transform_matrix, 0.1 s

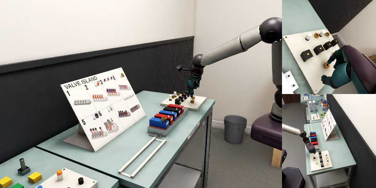R 516 152 91, 0 1 -100, 79 -61 -1, 23, tips 15 21 124, 15 73 125, 7 44 74, -10 40 66, -22 39 59. Base. Camera -296 1109 472, 77 -56 -29, -60 -80 -3
matrix: 0.612 0.791 -0.003 0.516 0.791 -0.612 0.006 0.152 0.003 -0.006 -1.000 0.091; gripper: 0.023; thumb: 0.015 0.021 0.124; index: 0.015 0.073 0.125; middle: 0.007 0.044 0.074; ring: -0.010 0.040 0.066; little: -0.022 0.039 0.059
base: 0.000 0.000 0.000

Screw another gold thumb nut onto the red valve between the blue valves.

matrix: 0.603 0.798 -0.002 0.531 0.798 -0.603 0.005 0.116 0.003 -0.005 -1.000 0.065; index: 0.014 0.073 0.125
